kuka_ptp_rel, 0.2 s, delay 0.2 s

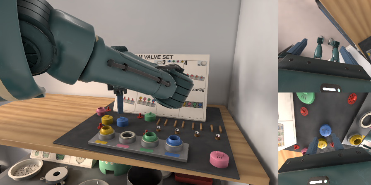R joints 31 63 -22 99 -111 104 -64, 425 -424 895, 0 1 -100, -99 13 0, 46. L joints 98 37 -79 111 -78 103 -105, 398 124 1057, 0 0 -100, 0 -100 0, 110. Torso joints 380. Base. Camera -245 -308 1141, 93 -27 -26, -28 -96 -1

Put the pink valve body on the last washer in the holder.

R: PTP_REL {A1 8.76, A2 -6.94, A3 -6.57, A4 -9.51, A5 -2.64, A6 -0.33, A7 -1.03}
R: GRIP(46.9)
L: PTP_REL {A1 0.10, A2 -0.03, A3 0.06, A4 -0.07, A5 0.11, A6 0.09, A7 0.00}
SET_torso({t1 -1.0})
